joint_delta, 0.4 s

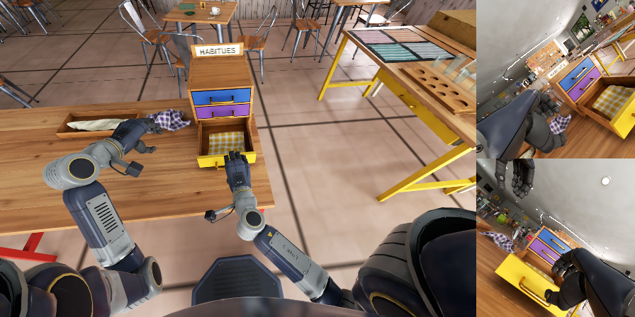R joints -30 -12 -14 106 -79 -38 76, 456 -11 126, 73 8 -67, 67 8 74, 36, tips 15 22 124, 21 72 125, 4 73 126, -13 73 122, -27 75 110. L joints 24 15 -4 121 38 -77 -28, 502 218 240, 47 -17 -86, -81 29 -50, 40, tips 15 -19 124, 21 -74 126, 4 -74 125, -13 -75 122, -28 -76 109. Torso joints 591. Base. Head -6 54. Camera 104 -7 662, 58 -6 -81, -10 -100 0

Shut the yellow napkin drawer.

R458531443361265343747501t500500500i500500500m500500500r500500500l500500500 L500500500500500500500501t500499500i500501500m500501500r500500500l500501500 B500500500
